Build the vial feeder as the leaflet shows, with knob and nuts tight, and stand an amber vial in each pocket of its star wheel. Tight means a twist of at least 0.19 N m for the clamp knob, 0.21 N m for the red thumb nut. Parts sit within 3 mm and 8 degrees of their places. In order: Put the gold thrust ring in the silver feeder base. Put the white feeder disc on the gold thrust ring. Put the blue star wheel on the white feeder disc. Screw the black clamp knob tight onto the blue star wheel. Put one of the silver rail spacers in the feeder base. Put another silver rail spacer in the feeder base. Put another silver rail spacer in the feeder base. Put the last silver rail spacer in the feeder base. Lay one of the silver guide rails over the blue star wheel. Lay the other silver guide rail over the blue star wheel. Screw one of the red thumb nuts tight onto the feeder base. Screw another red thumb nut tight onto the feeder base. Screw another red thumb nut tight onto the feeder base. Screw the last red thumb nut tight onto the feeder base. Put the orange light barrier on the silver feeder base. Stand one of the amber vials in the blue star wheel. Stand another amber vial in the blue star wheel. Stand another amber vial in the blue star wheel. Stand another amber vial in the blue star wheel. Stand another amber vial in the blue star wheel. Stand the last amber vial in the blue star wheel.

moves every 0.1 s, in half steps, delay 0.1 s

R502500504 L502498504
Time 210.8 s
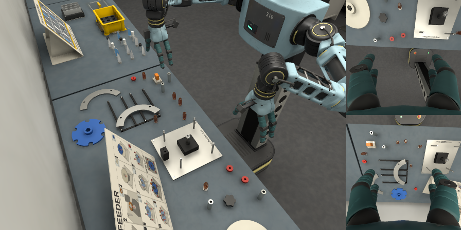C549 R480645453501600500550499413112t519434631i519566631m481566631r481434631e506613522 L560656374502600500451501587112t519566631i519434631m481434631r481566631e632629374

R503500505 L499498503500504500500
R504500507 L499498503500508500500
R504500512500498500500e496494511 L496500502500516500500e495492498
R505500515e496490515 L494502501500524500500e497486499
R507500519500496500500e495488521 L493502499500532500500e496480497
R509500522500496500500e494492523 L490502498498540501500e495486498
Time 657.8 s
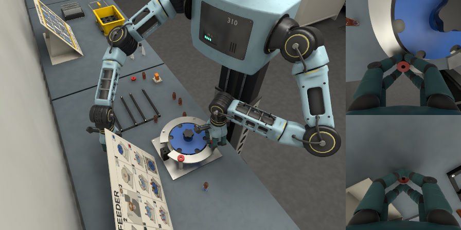C549 R431720392500600500517500599000t519498630i519506631m481503630r481495630e447630460 L535704388502600500470501596002t519510631i519491631m481490631r481509632e603646352

Lt500494498i500505497m500506497r500494496
L501500502500504500500t500490497i500509495m500510495r500489494
L501500502500532500500t500490496i500512494m500513494r500487493
L501500502500566500500
L501500502500596500500m500511495r500489495
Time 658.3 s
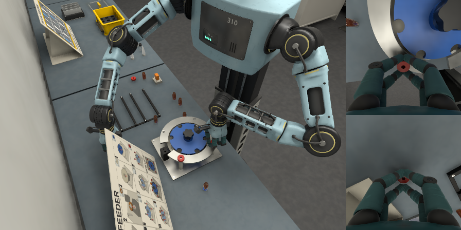C549 R432720392500600500517500599000t519498630i519506631m481503630r481495630e447630460 L535704388502600500474501596000t519506630i519493630m481492630r481507630e603645352

L501498502500610500500
L501500502500616500500e480472470
L503500501500616500500
L503500501500618500500
L502498499500618500500
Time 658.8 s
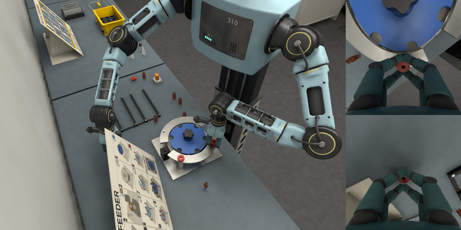C549 R432720392499600500517500599000t519498630i519506631m481503630r481495630e447630460 L535705388501600498542501591000t519506630i519494630m481493630r481506630e600641347

L500498500500618500500
L500498500500618500500
L500498500502618499500
L500498500502618499500e477474476
L503498501500618500500e477472476
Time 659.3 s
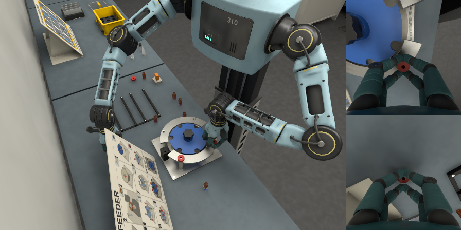C549 R432720392499600500517500599000t519498630i519506631m481503630r481495630e447630460 L536705388499600498595501532000t519506630i519494630m481493630r481506630e597637343

L501498502500616500500
L501498502500616500500
L501498502500618500500
L503498501500618500500
L503498501500618500500
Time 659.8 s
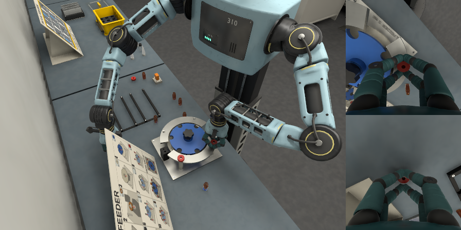C549 R432720392500600500517500599000t519498630i519506631m481503630r481495630e447630460 L536705388498600500589501455000t519506630i519494630m481493630r481506630e593632339

L501498502499618498500
L501498502499618498500e472472485
L501498502500618500500e470470486
L501498502500618500500e472468485
L501498502500618500500e473470487
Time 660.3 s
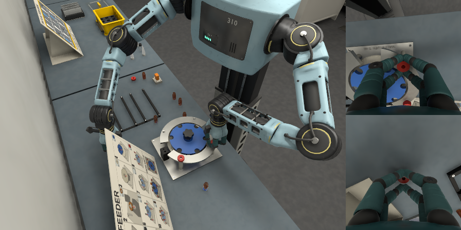C549 R431720392500600500517500599000t519498630i519506631m481503630r481495630e447630460 L537705388499600501530501405000t519506630i519494630m481493630r481506630e588627336

L503498501500618500500e473472487
L503500501500616500500e472470489
L501500502500616500500
L501498502500618500500
L501498502500618500500
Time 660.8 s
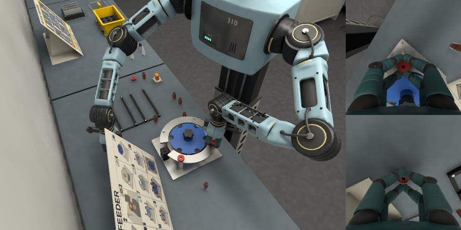C549 R431720392500600500517500599000t519498630i519506631m481503630r481495630e447630460 L536705387500600502453501412000t519506630i519494630m481493630r481506630e583622334

L501498502500618500500
L501498502500618500500
L501498502500618500500
L501498502498618501500
L501500502500618500500
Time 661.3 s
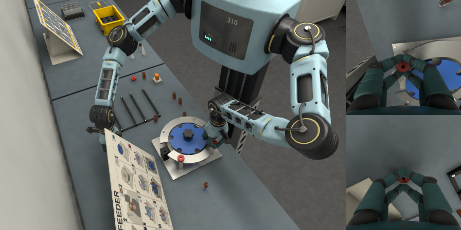C549 R432720392499600500517500599000t519498630i519506631m481503630r481495630e447630460 L536705387501600502404501473000t519506630i519494630m481493630r481506630e577616332

L501500502500618500500
L501500502500616500500
L500500500500612500500
L500498500500584500500
L500498500500552500500
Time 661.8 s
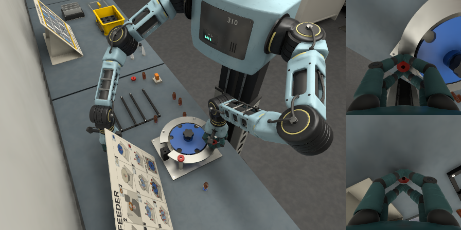C549 R432720392499600500517500599000t519498630i519506631m481503630r481495630e447630460 L535705387501600501413501550000t519505630i519494630m481493630r481506630e570609332

hold
hold
hold
hold
hold
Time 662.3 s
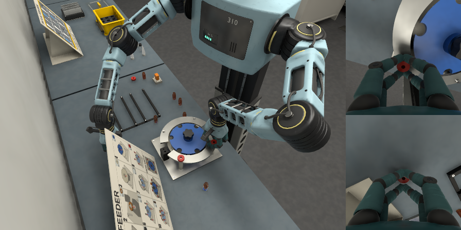C549 R432720392499600500517500599000t519498630i519506631m481503630r481495630e447630460 L535705388502600501427501568000t519505630i519494630m481493630r481506630e568606333

Lt499500499i500504497m500503497r500497497
Lt499513501i500490500m500490500r500511500
Lt500522501i500479501m500480501r500521501
Lt500522502i500477502m500478502r500523502
Lm500482501r500519501
Li500492500m500492500r500509500
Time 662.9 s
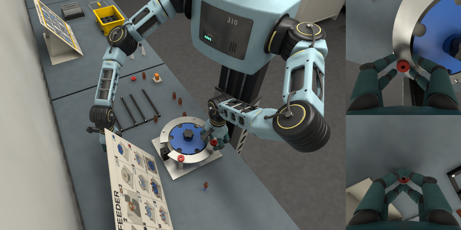C549 R431720392500600500517500599000t519498630i519506631m481503630r481495630e447630460 L535705387502600500427501568034t519526631i519476631m481476631r481524631e568606333

Lt500502500r500503500
hold
L503496501
L503490501500498500500
L501490502500488500500
L501492502500472500500
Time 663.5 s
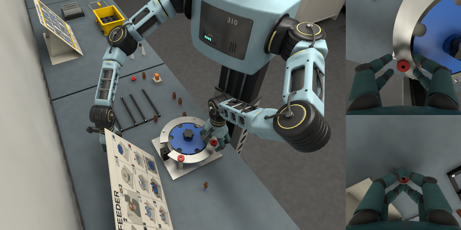C549 R431720392500600500517500599000t519498630i519506631m481503630r481495630e447630460 L535704387502600501427501568043t519530631i519471631m481471631r481529631e568606332

L502496504500444500500
L502498504500416500500
L504498503500396500500
L503500501500386500500t500499500
L503500501498384501500
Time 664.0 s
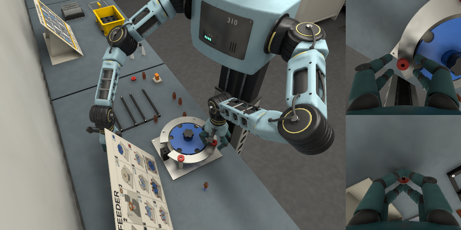C549 R431720392500600500517500599000t519498630i519506631m481503630r481495630e447630460 L535703387501600501406501535043t519530631i519471631m481471631r481529631e572609332

L503500501498382501500
L503500501498382501500
L503500501500382500500
L503500501500382500500
L501500502500382500500e525526505
